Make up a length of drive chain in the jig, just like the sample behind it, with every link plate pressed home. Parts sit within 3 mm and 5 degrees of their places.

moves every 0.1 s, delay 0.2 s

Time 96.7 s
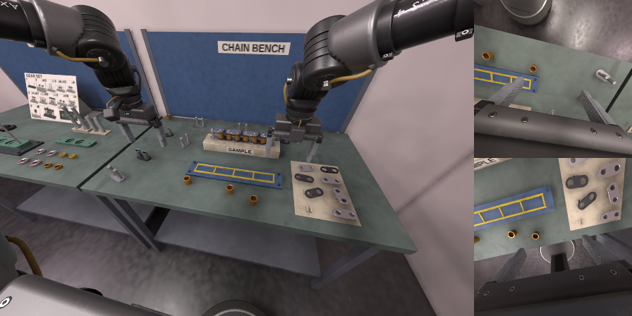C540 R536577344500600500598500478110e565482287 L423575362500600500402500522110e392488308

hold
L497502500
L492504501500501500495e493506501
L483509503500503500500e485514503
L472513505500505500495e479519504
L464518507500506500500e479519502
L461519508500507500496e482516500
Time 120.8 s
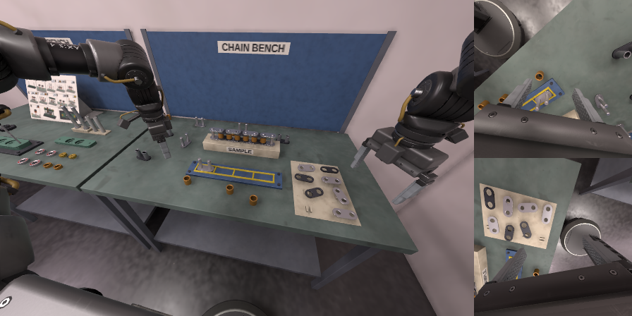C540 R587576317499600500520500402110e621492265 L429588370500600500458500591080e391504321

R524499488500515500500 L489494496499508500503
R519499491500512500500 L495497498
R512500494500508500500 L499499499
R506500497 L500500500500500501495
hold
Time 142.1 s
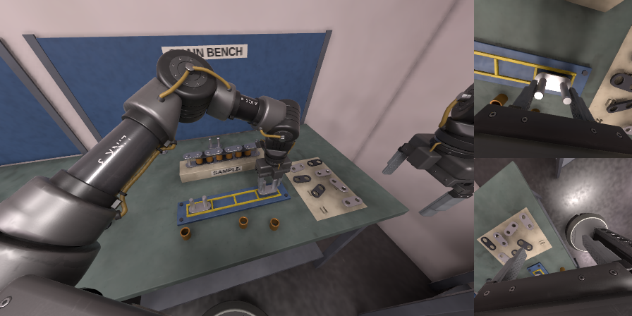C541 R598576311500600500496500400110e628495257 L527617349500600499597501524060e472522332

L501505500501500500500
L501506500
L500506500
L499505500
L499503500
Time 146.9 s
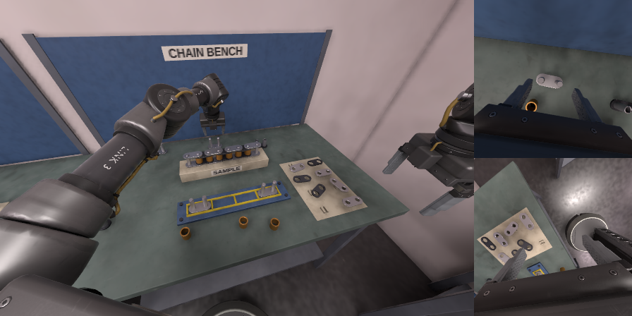C540 R598575311500600500496500400110e628495257 L468608429495593537599500512078e455540343

L500499501
hold
hold
hold
hold
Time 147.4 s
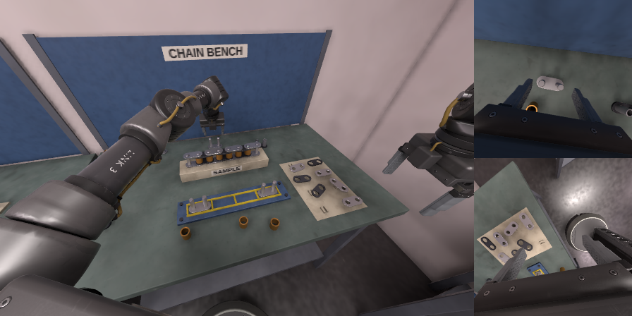C540 R598575311500600500496500400110e628495257 L468608430495593537599500512078e456541342

L500503500
L500506500
L500511501
L499515502
L499518502
L499519502
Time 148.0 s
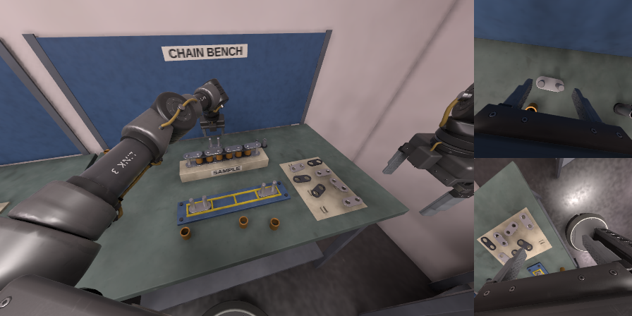C540 R598575311500600500496500400110e628495257 L468613430495593537599500512078e456544343

L499519501
L499517501501499500500
L499513501
L499509501
L500505501
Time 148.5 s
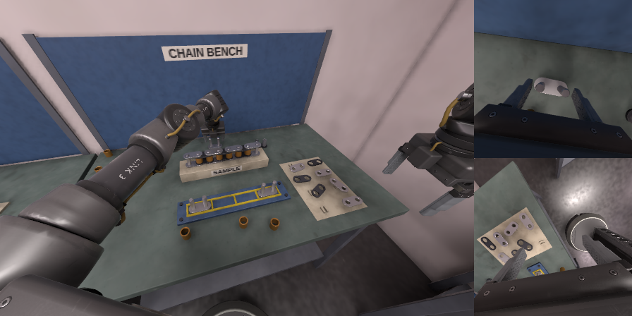C540 R598575311500600500496500400110e628495257 L468621431495593538599500513078e457551343

hold
hold
hold
L500499500500500500460
L500499500500500500460
L500500499500500500460
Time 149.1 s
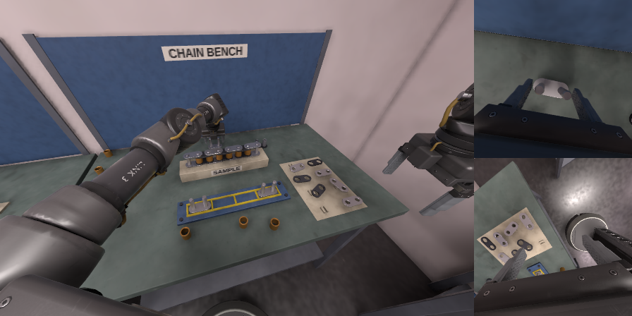C540 R598575311500600500496500400110e628495257 L468622431495593538599500513078e458552343

hold
L499500500500500500460
L499500500500500500490
L500500500500500500490
L500500500500500500490
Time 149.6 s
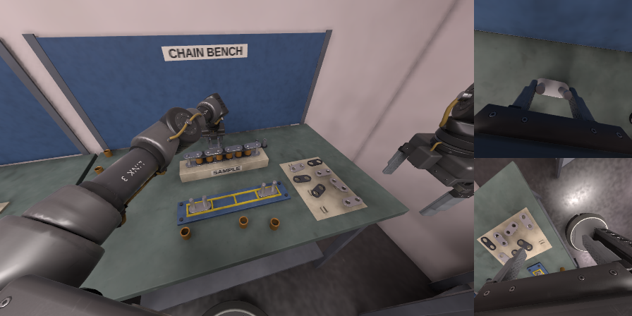C540 R598575311500600500496500400110e628495257 L468622431495593538599500513060e457552343

hold
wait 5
L500500501
hold
hold
hold
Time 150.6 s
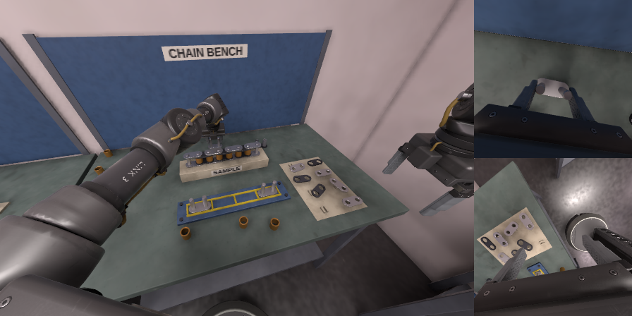C540 R598575311500600500496500400110e628495257 L468622431495593538599500513060e458553342

L500496500
L499490499
L500479498
L501470495
L502461490
L504456485
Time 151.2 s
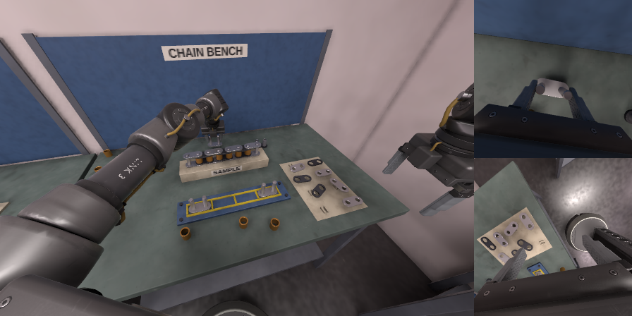C541 R598575311500600500496500400110e628495257 L468616430495592538599500513060e456546343

L505453482
L506454480
L509463476
L513474471499499500500
L516485464499497500500
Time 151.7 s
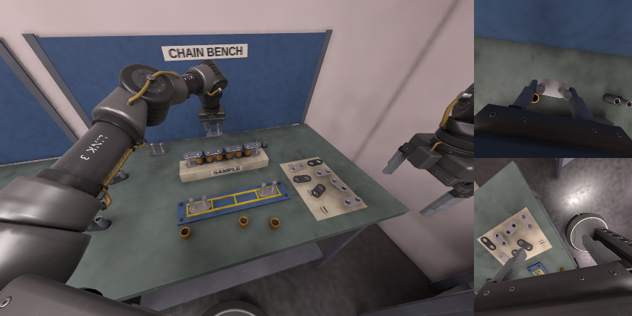C540 R598575311500600500496500400110e628495257 L471593420495592538599500513060e445526341

L519492459500497500500e483480494
L520497456500497500500e487480494
L521498455500497499500e495479492
L522498454499496499500e502479491
L522499454499496500500e508479490
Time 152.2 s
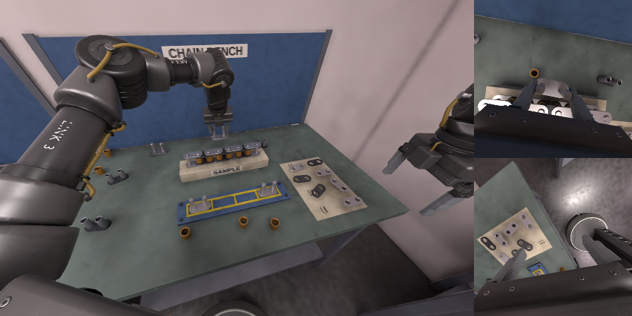C541 R598575311500600500496500400110e628495257 L480590402493592538598500518060e438515338

L522499456499497500500e512480490
L522502457499497500500e515485491
L523506457e518485490
L522509457500498500500e520488492
L521512456e520494495
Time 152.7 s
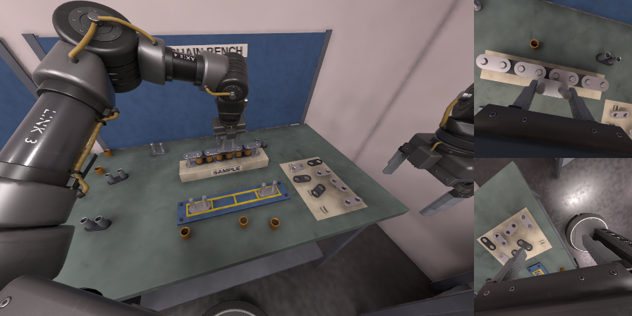C541 R598575311500600500496500400110e628495257 L491591380492592537597500523060e443506333

L521513457e520500497
L521514457e523500495
L520515457e527494490
L517517460e528496490
L514520464e525503494
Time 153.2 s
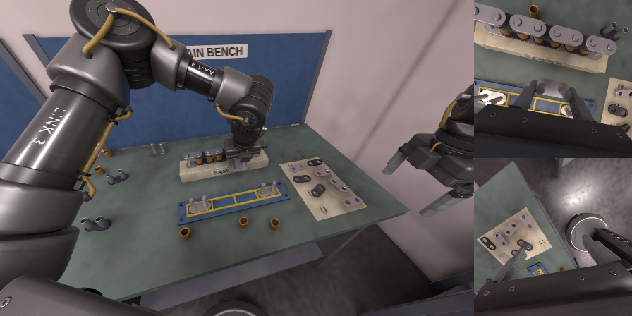C541 R598576311500600500496500400110e628495257 L501598358491592537597499524060e455504330

L509524473e521512500
L506526482e517516503
L503525490e513517505
L501523494e509516505
L500516497e505511504
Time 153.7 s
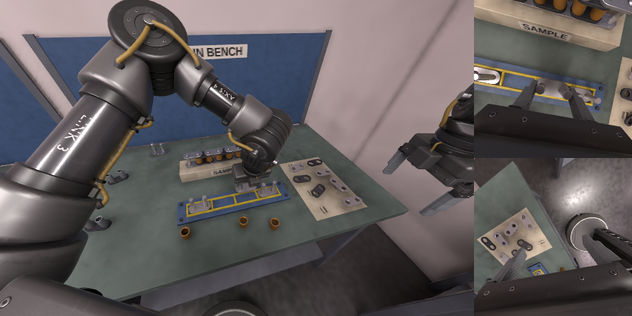C541 R598575311500600500496500400110e628495257 L506611345491592537597500524060e465509329

L500509499
L500503500
hold
hold
L500499499
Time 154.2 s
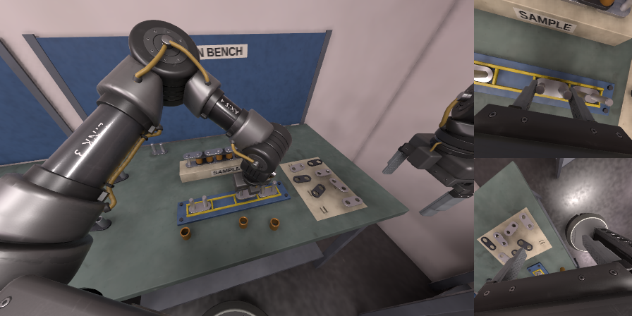C541 R598575311500600500496500400110e628495257 L506615345491592537597500524060e466513331

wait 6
L500500500
L500501500
L500503499
L500505499
L499506499
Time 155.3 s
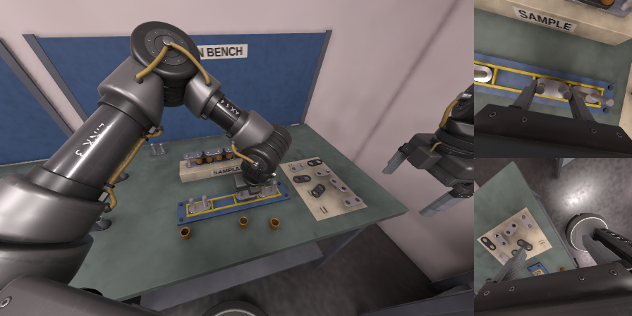C541 R598575311500600500496500400110e628495257 L506616345491592537597500524060e467513331

L499506500
L499505500
L500503500
L500501500500500500500
hold
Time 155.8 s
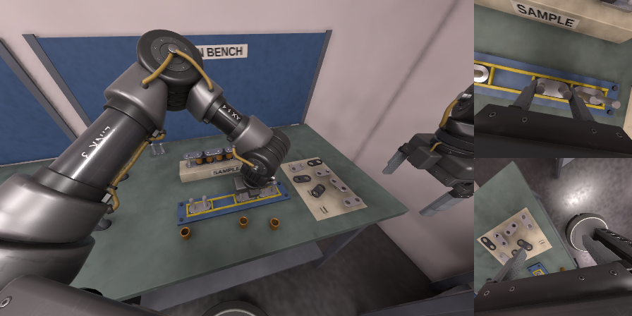C540 R598575311500600500496500400110e628495257 L506619345491592537597500524060e467516332

hold
hold
L500499501500500500514
L500499501500500500510
hold
hold
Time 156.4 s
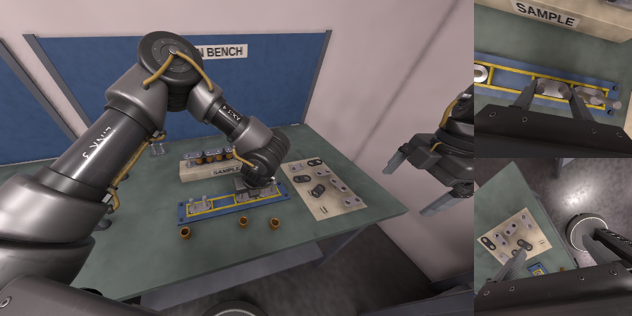C540 R598575311500600500496500400110e628495257 L506619345491593537597500524074e467516332

hold
hold
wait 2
L500495499
L500489498
L499480498
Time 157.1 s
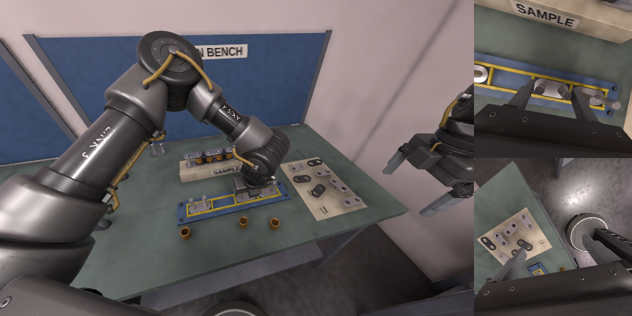C541 R598575311500600500496500400110e628495257 L506618345491593537597500524070e467515332

L497474498500500500504
L491472501
L482476504
L471482508e469483500
L462487512e462486502
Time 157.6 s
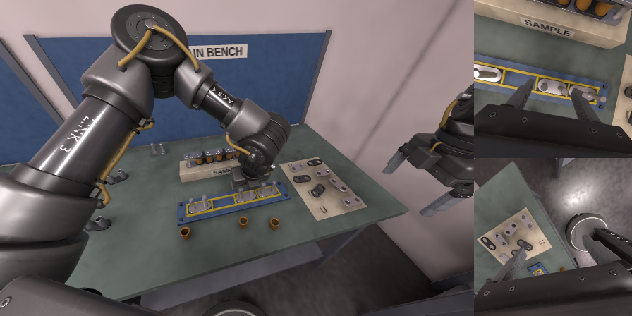C540 R598576311500600500496500400110e628495257 L502607345491593537597500524074e460507330

L457489514e456489503
L455490514
L454490513500500500504
L454490514500500500503
L455490515
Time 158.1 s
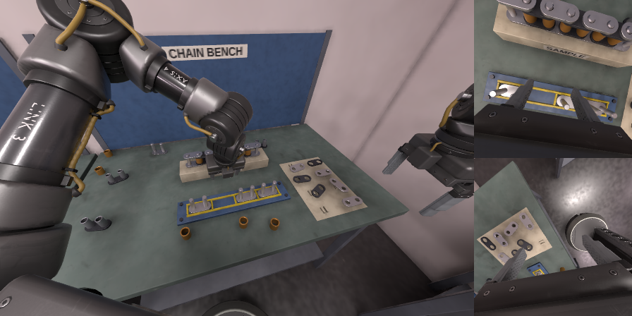C540 R598575311500600500496500400110e628495257 L481601352492593537597499524077e438501331

L457490515e455496493
L457490516500500501500
L458491517
L459493521500502500504
L460496524501503500500
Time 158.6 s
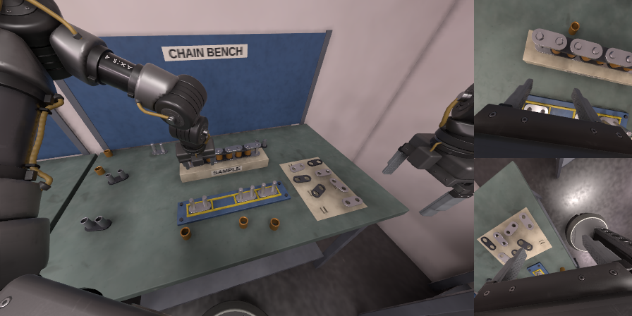C540 R598575311500600500496500400110e628495257 L457596361491593537597500523077e414500328

L460498526501503500500e461509490
L462499526501504501497e463515492
L462500527501504501500e462522494
L461501528501504500500e465522493
L462503529501504500500e470518492
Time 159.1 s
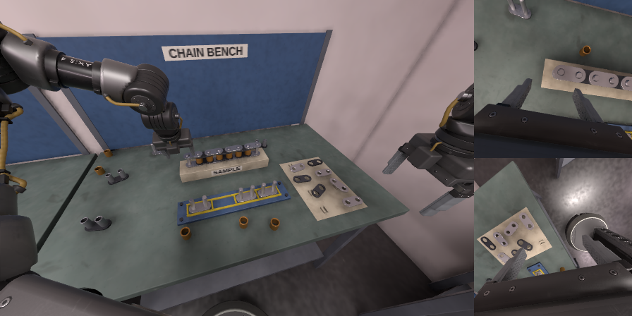C540 R598575311500600500496500400110e628495257 L440595373493592538599500517077e393508325

L464503529501504500500e474522494
L464502528501504501500e476521494
L462500528501504501500
L463500529502504500500e482517495
L465502528501504500500e486518498
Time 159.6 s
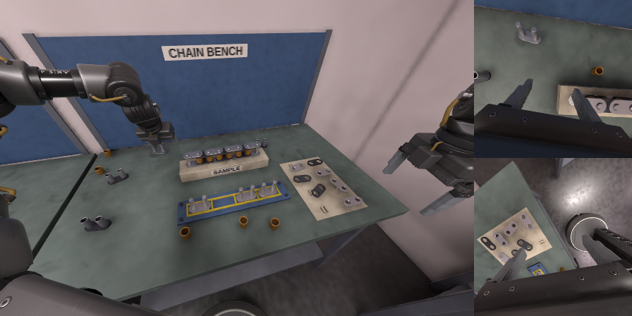C541 R598575311500600500496500400110e628495257 L421596388496592539600500510078e380517321

L469506528e494515502
L474510529501501500500e501511505
L479513528501501500500
L482513527
L483515526
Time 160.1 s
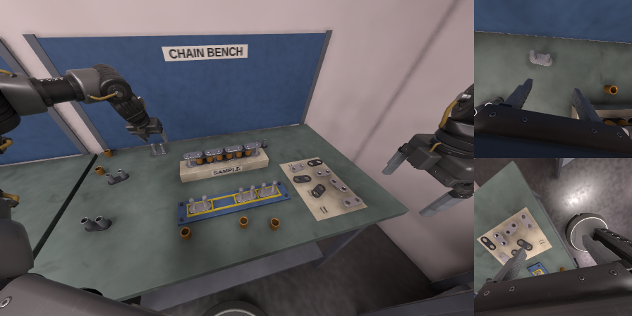C541 R598576311500600500496500400110e628495257 L405600404498592540600500505078e378525323

L483515526
L484515526e512516513
L485513523e512517513
L489510517
L493506511
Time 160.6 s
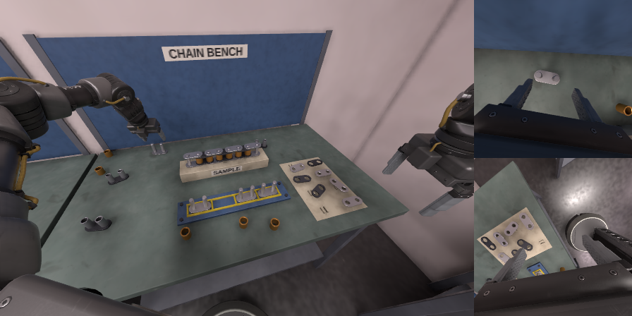C541 R598576311500600500496500400110e628495257 L397607416498592540600500505078e384532329

L497502505
hold
hold
hold
L500503500
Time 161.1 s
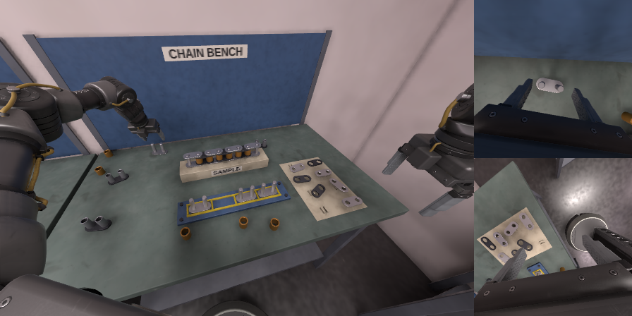C540 R598576311500600500496500400110e628495257 L395609419498591540600500505078e386534331

L499508500
L499515500500499500500
L498521501
L498525501500499501500
L499524502
L500518501
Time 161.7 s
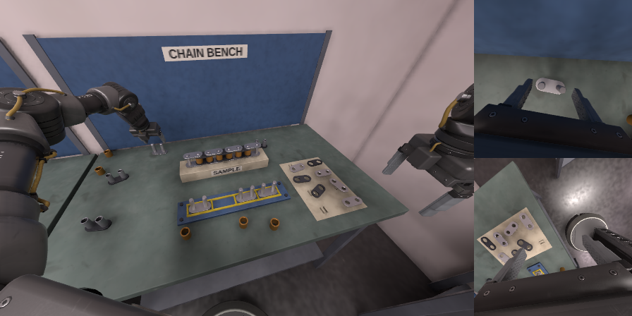C540 R598576311500600500496500400110e628495257 L395616419498592540600500506078e386538332

L500511501
hold
hold
L500500500
hold
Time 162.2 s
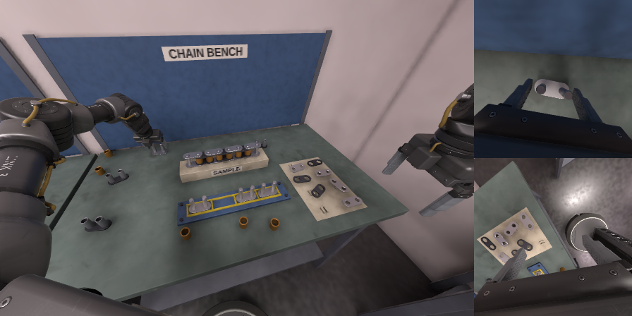C540 R598576311500600500496500400110e628495257 L395623420497591540600501507078e387542333

hold
L500500500500499500460
L500500499500499500460
L500500499500500500460
L500500500500500500460
L500500500500500500490
L500500500500500500490
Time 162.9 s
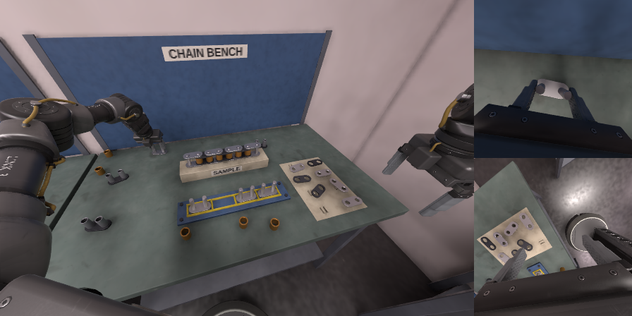C540 R598576311500600500496500400110e628495257 L395623420497591540600501507060e387542333

L500500500500500500490
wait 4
L500496500
L501491499
L504481496
L507474490
L512468481
L516468473
L519468469
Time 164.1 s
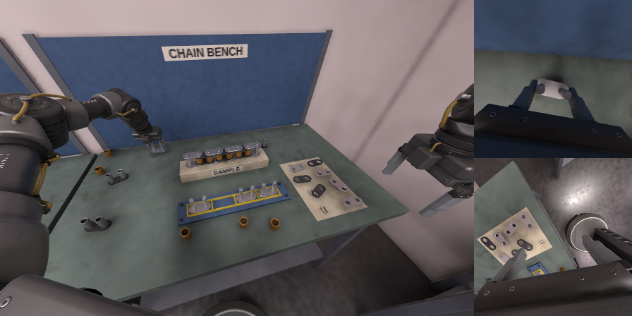C541 R598576311500600500496500400110e628495257 L397614416496591540600501508060e384536330

L521470468
L523472468e489481486
L525475467500499500500e493482488
L529480467500497500500e498485493
L533484466500496500500e503487497
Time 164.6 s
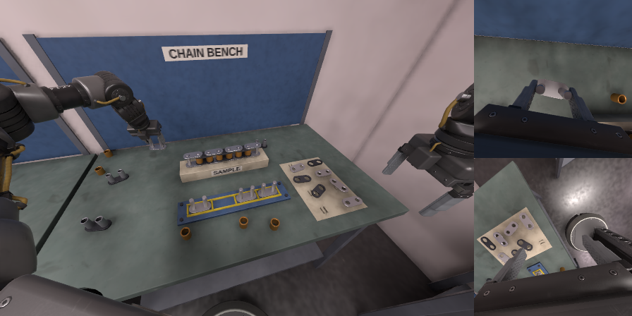C541 R598576311500600500496500400110e628495257 L407601401496591541600501508060e376527322

L536488467499495500500e509486501
L537491468499495500500e515479503
L537491468500495499500e518477504
L536491467500495500500e522474504
L536492466499495500500e527473505
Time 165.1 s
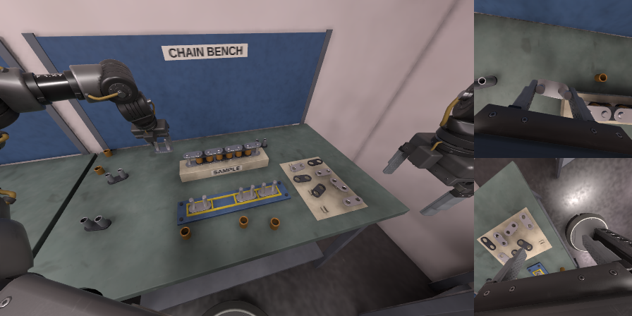C541 R598575311500600500496500400110e628494257 L423594385493591541599501515060e381518322

L537493467499495500500e531473505
L538495469500495500500e536471505
L538498471500496500500e538474506
L539501473e539481508
L540505474e540489510
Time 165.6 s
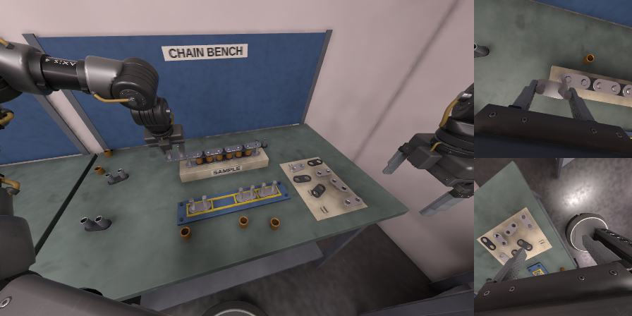C541 R598575311500600500496500400110e628495257 L441591369490591540597500524060e397504325

L541508474e544493511
L542509475e547494510
L542509475e550493508
L541509474e554487501
L540509474e555488497
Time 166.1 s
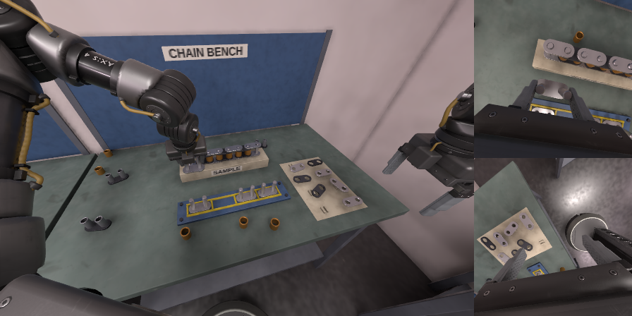C541 R598575311500600500496500400110e628495257 L462594356490591540597500525060e420500329

L538510475e553495498
L533514478e546504501
L526519480e540510503
L517524485e531515505
L510525489e524518507
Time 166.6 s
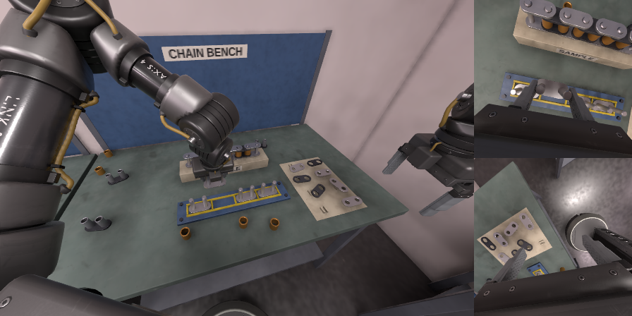C540 R598576311500600500496500400110e628495257 L481602342489591540597500525060e445499329

L504524494e517519508
L502522498e511518508
L500516500e507514506
L500510500e504509504
L500504500e502503501
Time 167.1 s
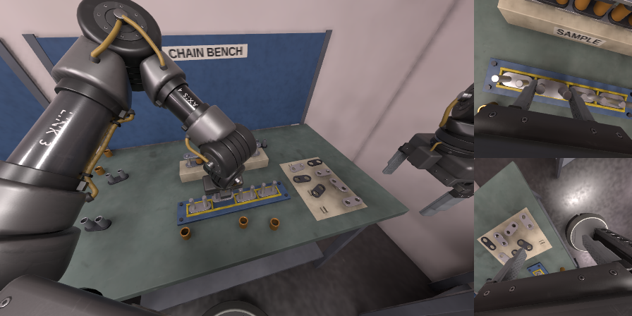C541 R598575311500600500496500400110e628495257 L484614340490591540597500524060e453508333

hold
L500499499
hold
hold
hold
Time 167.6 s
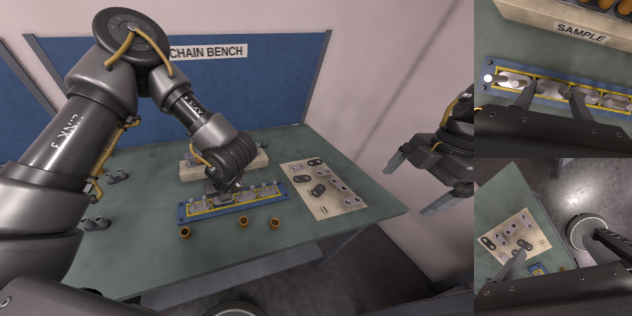C541 R598575311500600500496500400110e628495257 L484615340490591540597500525060e454509333

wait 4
L500500500
L501502500
L501504500
L500506500500499500500
L500507499
L500507499
L500505499
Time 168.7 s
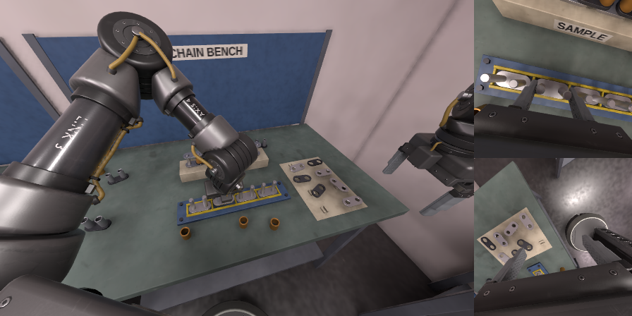C541 R598575311500600500496500400110e628495257 L484617340489591540597500525060e455511334

L500503500
hold
hold
L500500500500500499514
L500500500500500499510
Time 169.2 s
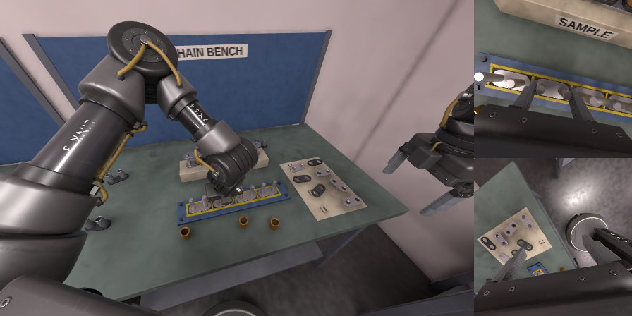C540 R598575311500600500496500400110e628495257 L484619340489591539597500525060e456513335

hold
hold
hold
hold
L500495499
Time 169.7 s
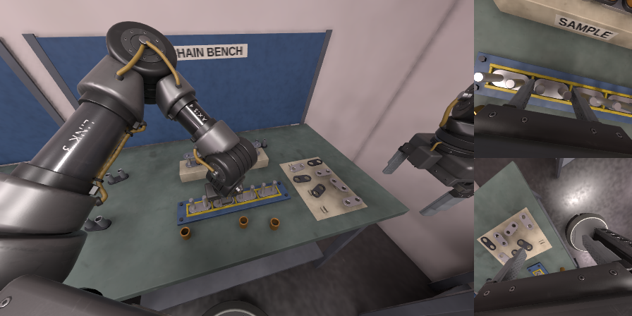C540 R598575311500600500496500400110e628495257 L484619340490591539597500525070e455513335

L500489499
L500480498
L499473497500500500504
L493471499
L484475501
L472482504e467483495
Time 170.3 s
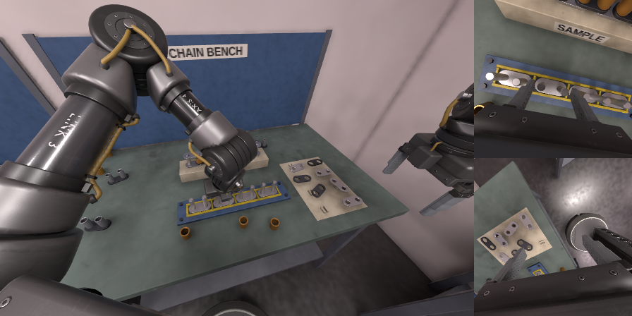C540 R598575311500600500496500400110e628495257 L484610339490591540597499525074e451505331

L463489507e460489498
L456493508e452494499
L453494508500500501505
L453495507
L453495508500500500507
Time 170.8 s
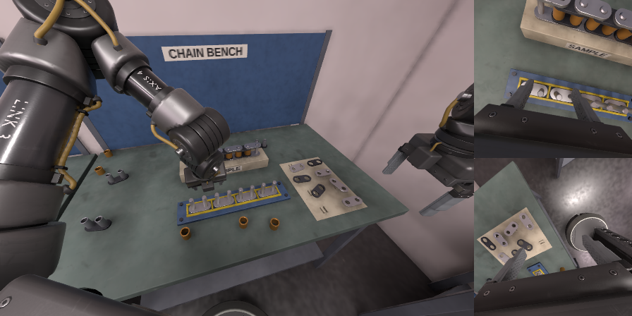C540 R598575311500600500496500400110e628495257 L468603342490591539597499525074e430500330

L454495508
L453495509e441505486
L453496509500499501500e444507483
L454497510500497501500e447511481
L455501511499495500500e450515481
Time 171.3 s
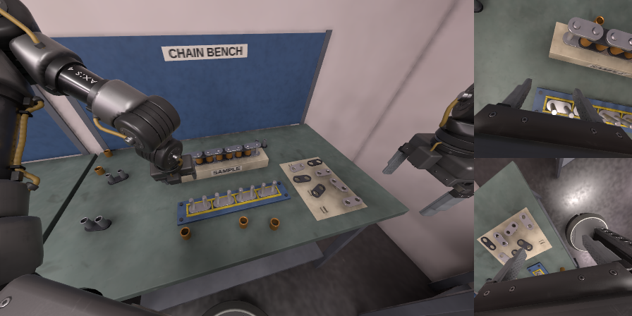C541 R598576311500600500496500400110e628495257 L444601346490591539597499525081e400503325

L454503513499493500505
L453505513499492500500
L453505513500491500500
L453504512500491500497
L454504512500491500500e469518478
